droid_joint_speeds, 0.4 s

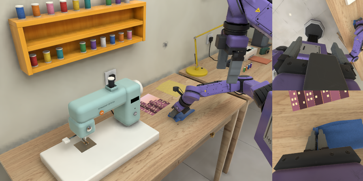R joints 150 109 24 127 13 102 40, 435 -462 779, 36 -34 -87, -69 -73 0, 10. L joints 163 -3 59 55 45 -147 112, 357 -27 1245, 0 0 -100, 0 -100 0, 94. Torso joints 613. Camera 625 651 1556, 2 -87 -49, -100 -2 0

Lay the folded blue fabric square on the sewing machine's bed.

[-0.02, 0.03, 0.01, 0.01, -0.03, -0.01, 0.01, 0.92, 0.00, 0.00, 0.00, 0.00, 0.00, 0.00, 0.00, 0.00, 0.000]
